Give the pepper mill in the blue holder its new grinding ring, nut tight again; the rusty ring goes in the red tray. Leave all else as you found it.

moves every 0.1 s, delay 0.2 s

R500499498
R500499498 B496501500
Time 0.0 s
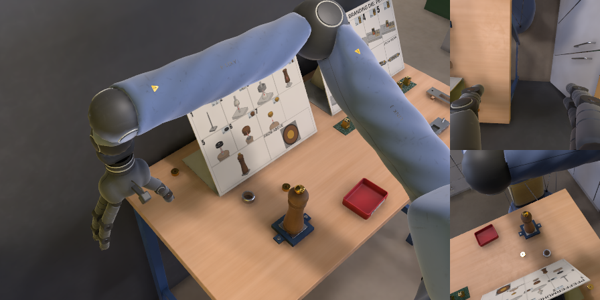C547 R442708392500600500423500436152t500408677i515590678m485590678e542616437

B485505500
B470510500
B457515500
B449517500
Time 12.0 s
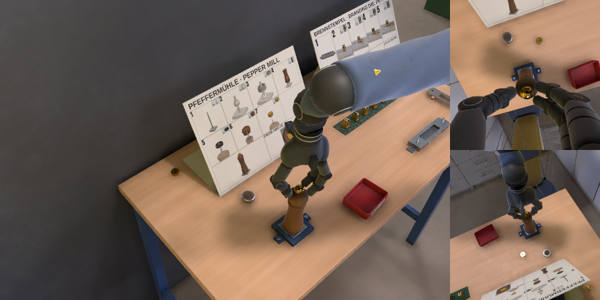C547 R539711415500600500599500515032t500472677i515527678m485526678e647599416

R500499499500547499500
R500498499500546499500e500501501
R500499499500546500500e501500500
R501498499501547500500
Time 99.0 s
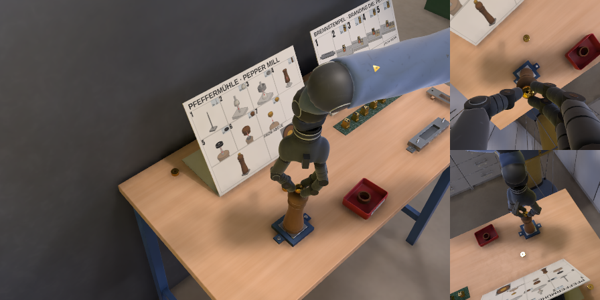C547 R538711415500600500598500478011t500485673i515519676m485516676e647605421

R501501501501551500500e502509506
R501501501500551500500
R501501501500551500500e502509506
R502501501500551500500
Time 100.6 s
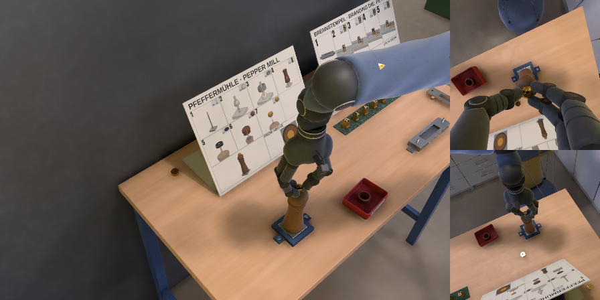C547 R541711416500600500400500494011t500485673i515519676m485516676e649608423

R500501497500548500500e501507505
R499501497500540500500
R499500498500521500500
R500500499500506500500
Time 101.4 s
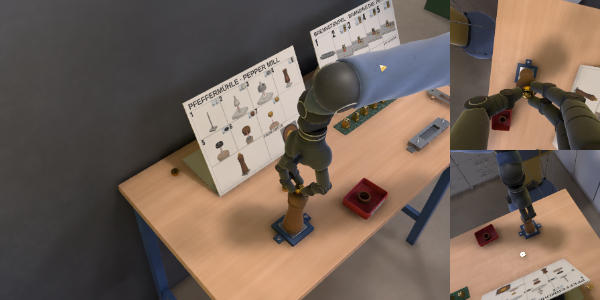C547 R541711415500600500426500567011t500484673i515519676m485516676e649609424

R500500499500501500500t500499500i500501500m500501500e501494495
Rt500498500i500503500m500503500
R500501499500492500500t500497500i500504500m500504500e501494495
R500500500500476500500e500491494
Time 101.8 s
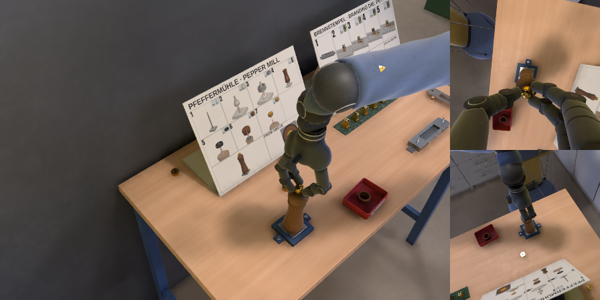C547 R541711415500600500427500568015t500482674i515521677m485518676e649607422

R500498500500463500500
R500498500500456500500t500499499i500499500e501495496
R500499501500453500500t500497501i500501501m500503501
R500498501500452501500t500495502i500502501m500504501e501495496
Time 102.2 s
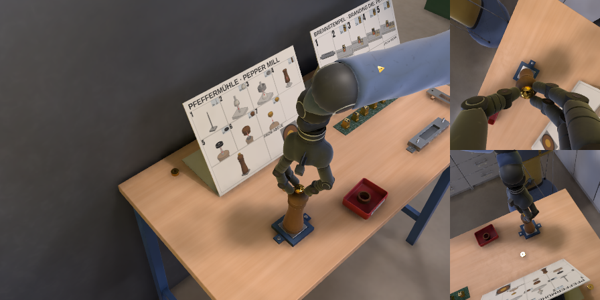C547 R541711416500600500404500527020t500479674i515524677m485521676e649603420

R499498500500452501500t500495502m500505501
R499498500501452500500t500496502e499494496
R498499500501453500500t500497501m500502501
R498498500500455500500i500501501
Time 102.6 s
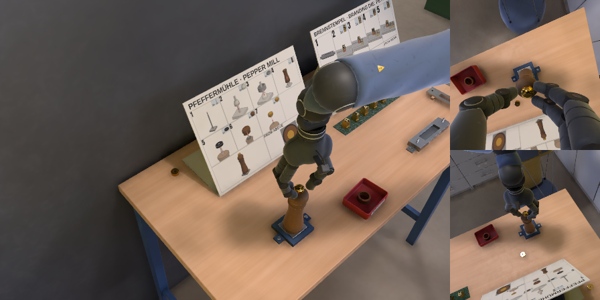C547 R541711416500600500409500458029t500474676i515525678m485525677e649601417

R498499500500455500500
R498499500500453500500i500501500
R497498499500451501500
R497498499500450501500e499495496
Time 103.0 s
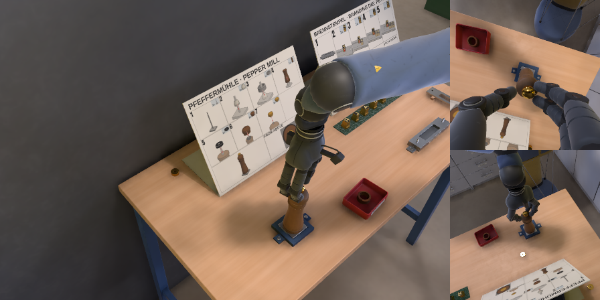C547 R540711417500600500455500411031t500472677i515526678m485526678e648599417

R498499498500450500500
R498499497501450500500e496492494
R497498497500450501500
R498498498500450501500e498493494
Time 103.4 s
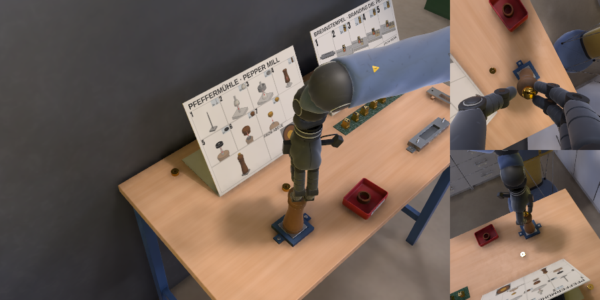C547 R539711417500600500527500404031t500472677i515526678m485526678e646596414

R499499498500449500500
R499498497501450500500e497492493
R499498496500450501500
R499498496500450501500e499492493
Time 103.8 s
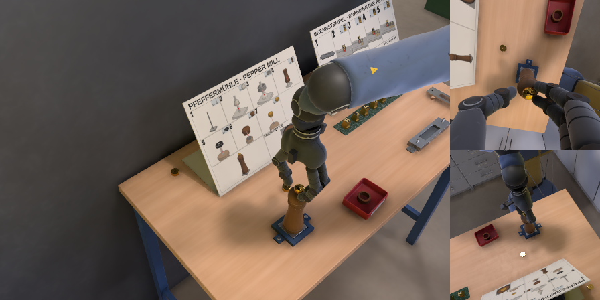C547 R538711416500600500585500447031t500472677i515527678m485526678e645592411

R500499496500450500500e498491492
R500499496500450500500e497491492
R501499496500450500500e500493493
R502498497500450501500e500493493
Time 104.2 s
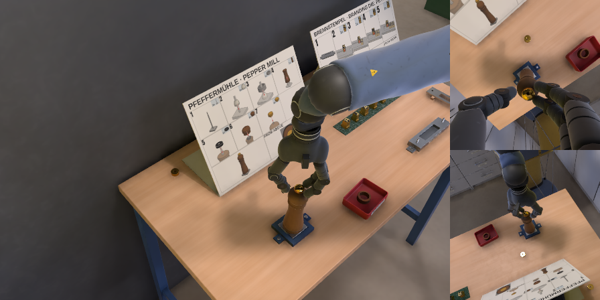C547 R538711415500600500599500517031t500472677i515527678m485526678e644588407

R501499497500450501500
R501498498500450500500e499492492
R501498498500449500500
R502498498500449500500e499491491
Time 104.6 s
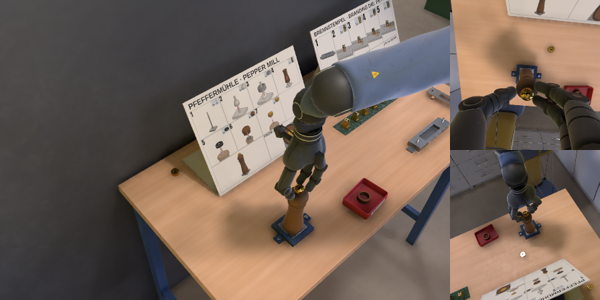C547 R539711415500600500562500579031t500472677i515527678m485526678e643584403

R503499498500450501500
R502498499500463501500
R501499499500483500500
R500499499
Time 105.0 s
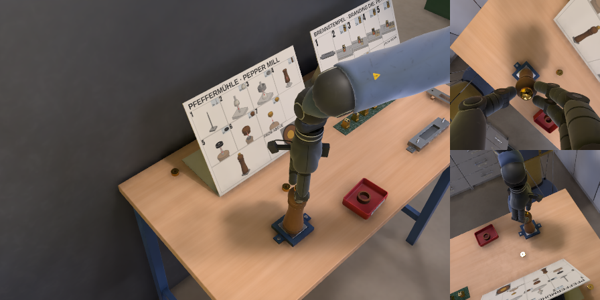C547 R540711415500600500499500600031t500472677i515527678m485526678e643581400

R499499498500500500500
Rt500501500m500499500
Rt500509500i500491500m500491500
R500499499500501500500t500503499i500498499m500498499e501505505
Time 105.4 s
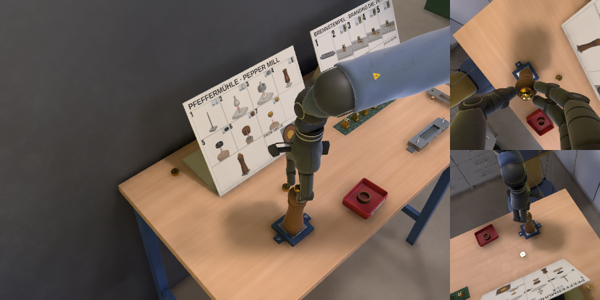C547 R540711415500600500495500600031t500472677i515527678m485526678e643581400

R500499499t500513496i500490497m500490497e502507507
R500499499500501500500t500505500i500496500m500495500e501505505
R500498498t500498501i500498501m500497501e500502503
Rt500499501i500503502m500501501e500502502
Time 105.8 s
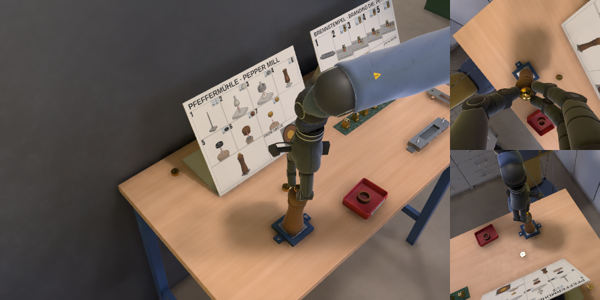C547 R540711415500600499496501600015t500481675i515519676m485519677e644582401

Rt500512495i500494498m500493497
Rt500522490i500486494m500485493
R499499499501512500500t500516493i500489495m500489495e504517517
R499498499501530500500i500490496m500488495e510539539
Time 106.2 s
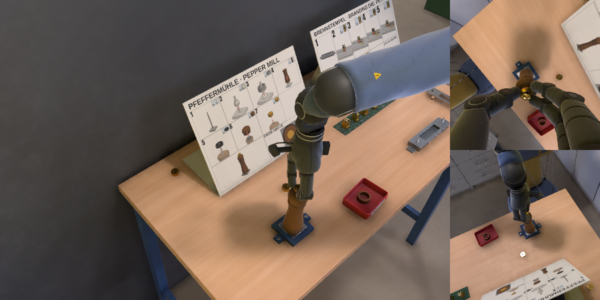C547 R540711415500600499496501600013t500483675i515518677m485518677e644582401

R499498500500542500500t500517492i500488495m500486494e510540538
R500498500500548500500t500520491i500486495m500484494
R499498498500550499500t500524488i500483493m500481492
R498498497500550499500e499510508
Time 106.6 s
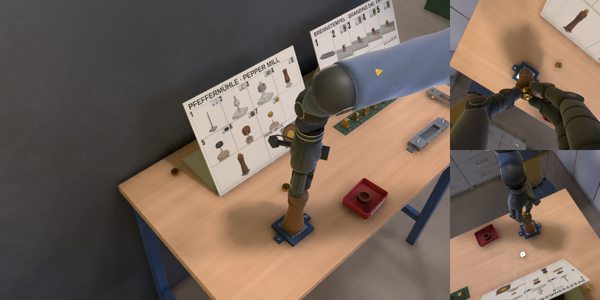C547 R540711415499600500549500587012t500483675i515517676m485517677e647595413

R499498499500550500500t500524488i500481492m500479491
R500498500500550500500e502509507
R500498500500550500500
R499497499500549500500
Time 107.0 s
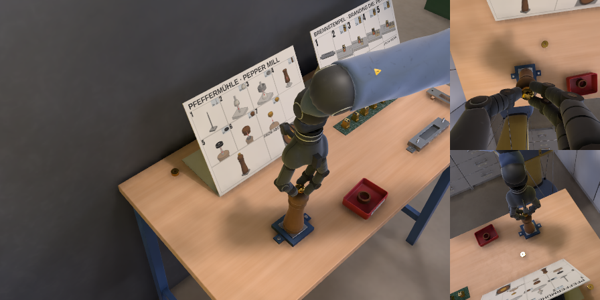C547 R539711415500600500595500532011t500484675i515517676m485517677e647599416

R500497499500548500500e501504503
R500498499500547500500e500498499
R500497499500547499500
R500497499500549499500e501507505
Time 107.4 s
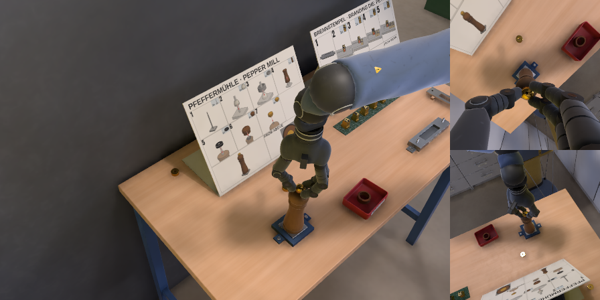C547 R539711416500600500593500463011t500484675i515517676m485517676e647600417

R501498500500550500500
R501497499501550500500e503509506
R501497499501550500500
R500497498500550500500e501507505
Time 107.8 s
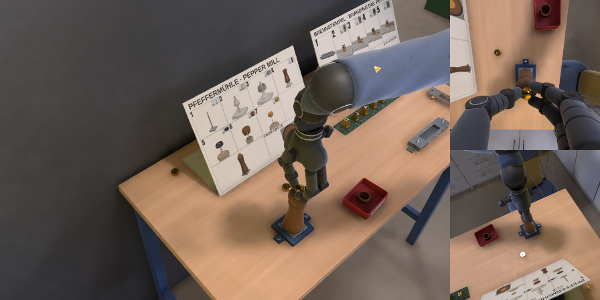C547 R540711416500600500545500411011t500484675i515517676m485517676e648603419

R501498498500550500500
R501497498500550499500
R501497498500550499500e501507505
R500498498500550500500
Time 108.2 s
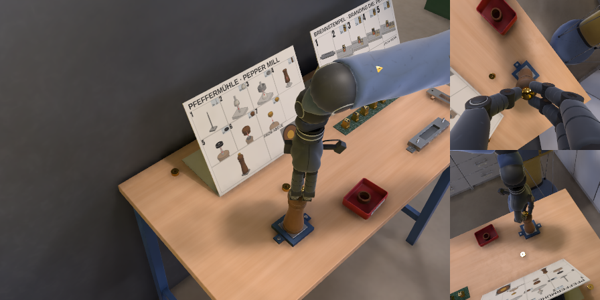C547 R540711416500600500474500403011t500484675i515517676m485517676e648606422

R500497498500550500500e502507504
R501497498500550500500
R501498498500549499500e501506505
R501498498500548499500
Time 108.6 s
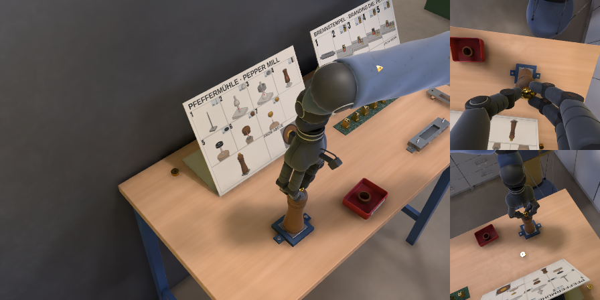C547 R540711416500600500416500446010t500484675i515517676m485517676e649609423

R499497497500547500500e500506504
R499497497500547500500e501503501
R500498497500547500500e500492494
R500498498500548500500e500493495
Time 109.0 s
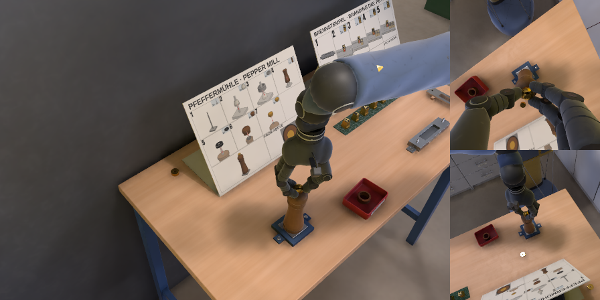C547 R540711415500600500401500512011t500484675i515517676m485517676e649610424

R499498498500546500500
R499498498500530500500
hold
hold
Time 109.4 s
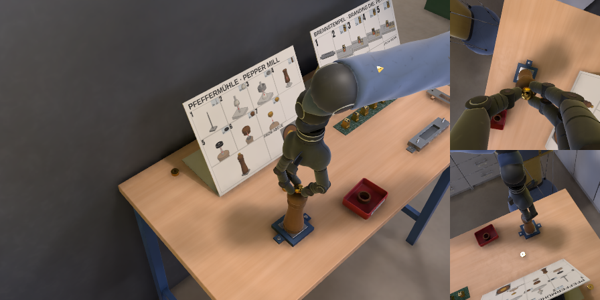C547 R540711415500600500425500566010t500484675i515517676m485516676e648609423

hold
hold
hold
R500496498
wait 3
R500496499500501500500t500512495i500490497m500490497e500495496
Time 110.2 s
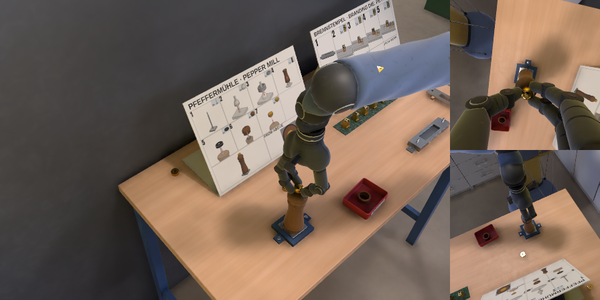C547 R540711415500600500426500567010t500484675i515517676m485516676e648609423

R500496499500502500500t500501500i500499500m500499500e500492494
Rt500499500i500501500m500501500
R500497498500498500500t500498499i500502499m500502499e501496497
R500498499500483500500t500497499i500503499m500503499e501491494
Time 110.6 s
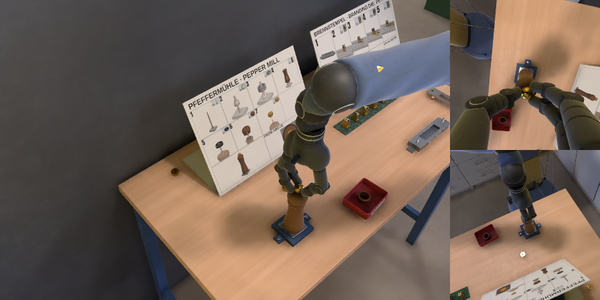C547 R540711415500600500427500568014t500482676i515519677m485518677e648606422

R500498499500467500500t500494500i500506500m500506500
R500499498500457500500t500492501i500506501m500507501e501494495
R500499499500454500500t500492501m500505501
R500498500500453500500t500496501e501495496
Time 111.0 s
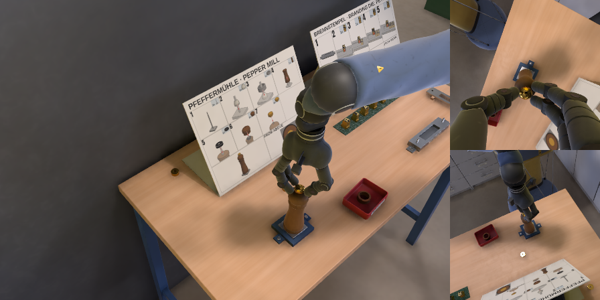C547 R540711415500600500406500534026t500475676i515524677m485524677e648602419

R500499500500452501500t500499501
R500499499500452501500i500501501e501494496
R500498499501452500500t500501500e500499500
R499498499501453500500
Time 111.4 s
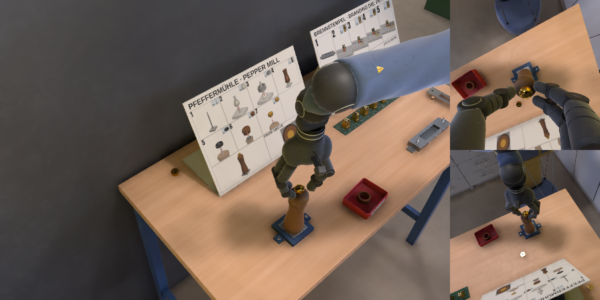C547 R540711415500600500406500465032t500471677i515526678m485526678e648600417

R499500499500454500500
R499498499500453500500e500495496
R499498499500451500500
R499498498500449500500e499493494
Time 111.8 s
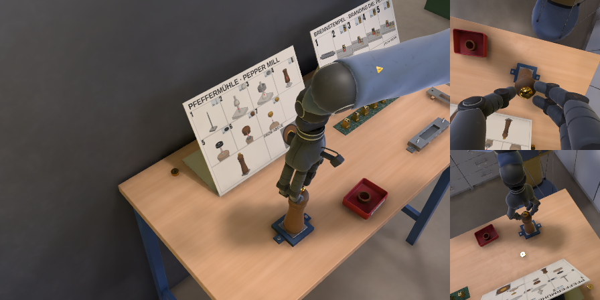C547 R540711416500600500450500413032t500472677i515526678m485526678e648599416

R499499498500450500500
R499499499500450501500e500493494
R499498499500450501500
R499498498500450500500
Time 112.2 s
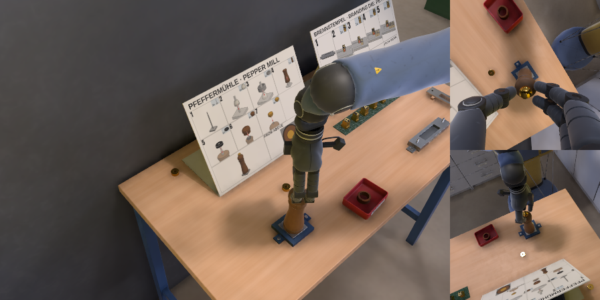C547 R540711416500600500521500402032t500472677i515526678m485526678e647595413

R499499497501450500500e498493494
R499499498501450501500
R500498497500449501500e500492492
R500498498500449500500
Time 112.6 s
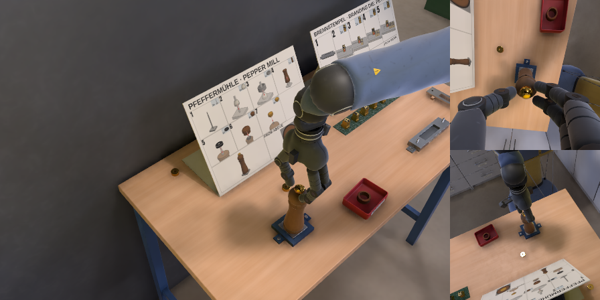C547 R539711415500600500581500442032t500472677i515526678m485526678e646592410

R499498498500450500500e497492493
R499498497500450500500
R500498497500450501500e499492493
R501499497500450501500
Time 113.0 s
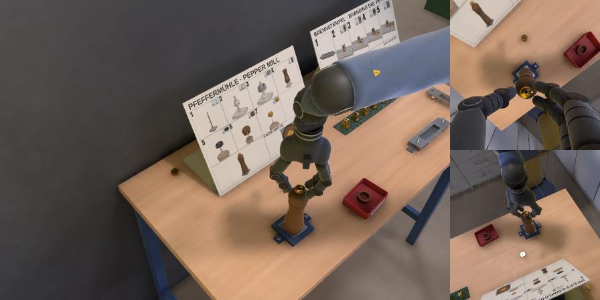C547 R539711415500600500599500512032t500472677i515526678m485526678e645588407

R501498498500450500500e498492492
R500499498500450500500
R499498498500450500500e497492491
R501499498500450501500
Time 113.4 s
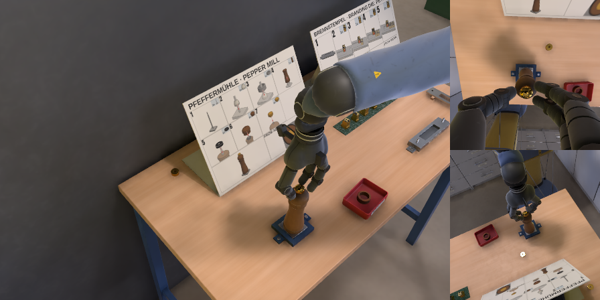C547 R539711415500600500565500576032t500472677i515526678m485526678e644584403

R501498498500450501500e498491490
R502498498500458500500
R500498498500476500500
hold
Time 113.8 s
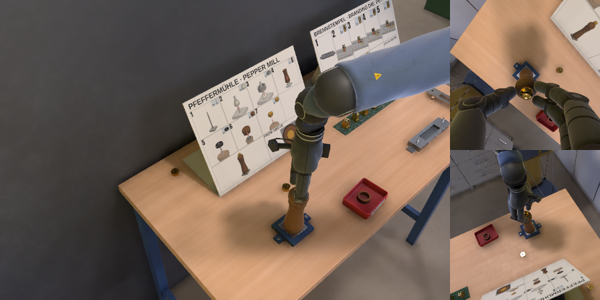C547 R540711414500600500502500600032t500472677i515526678m485526678e643580398

hold
hold
hold
Rt500502500i500497500m500499501e501505505
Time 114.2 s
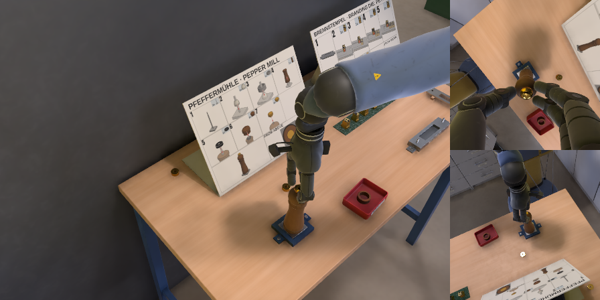C547 R540711415500600500495500600032t500472677i515526678m485526678e643580398

R500499498500501500500t500511500i500489500m500490501e502508509
Rt500503499i500497499m500498500e502507508
R500499499t500513496i500490497m500490497
Rt500505500i500495500m500494500
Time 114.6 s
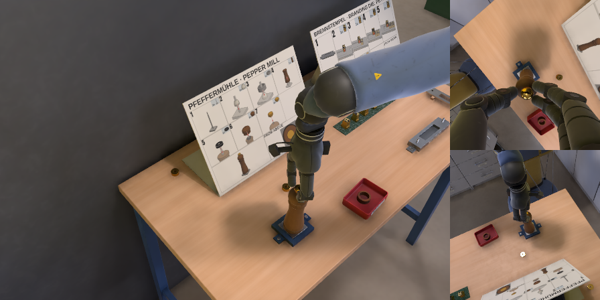C547 R540711415500600499496501600019t500479676i515520678m485521679e644581400

Rt500499501i500497500m500496500
Rt500505498i500496498m500496498
R499499498500503500500t500516492i500488494m500488494e501506507
R499499498500519500500t500524488i500483492m500483492e507527527
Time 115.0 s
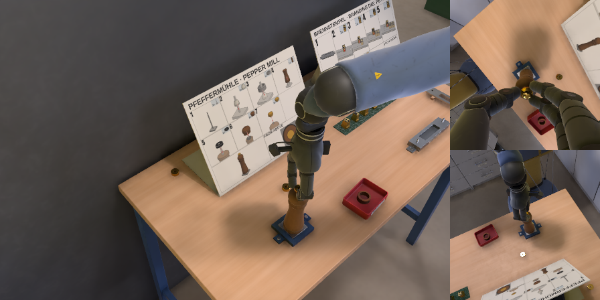C547 R540711414500600499496501600015t500480676i515518678m485518678e644581400

R499499499501536500500t500524488i500482492m500482492e511542541
R500499501501546500500t500525488i500480492m500481492
R499498500500549499500m500480492
R498498498500550499500
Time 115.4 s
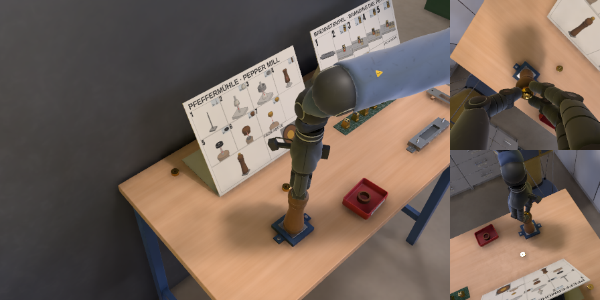C547 R540711415499600500539500592011t500483674i515516677m485517677e647593411

R498498499500550499500
R499498500500550500500e501509507
R500498500500550500500
R500498499500550500500
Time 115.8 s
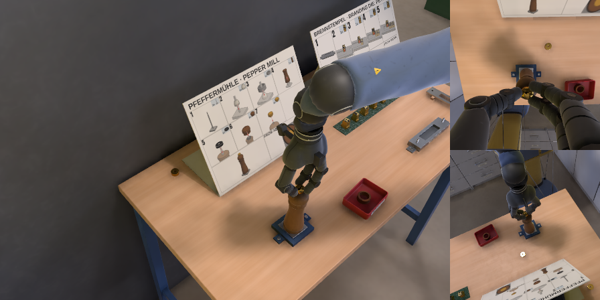C547 R539711415500600499590500543011t500483675i515516677m485517677e647597415

R500498499500549499500e500509507
R500498500500547499500e499505504
R500498499501546499500e500500500
R500498499501548500500e501502501
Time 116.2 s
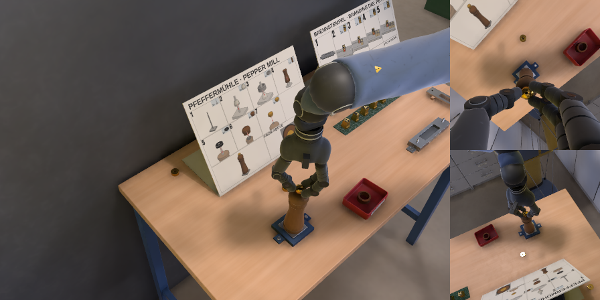C547 R539711415500600499596500473011t500483675i515516677m485517677e647600417

R501498499500550500500
R501498500500550500500e502509507
R501498500500550500500
R501498498500550500500e501508506
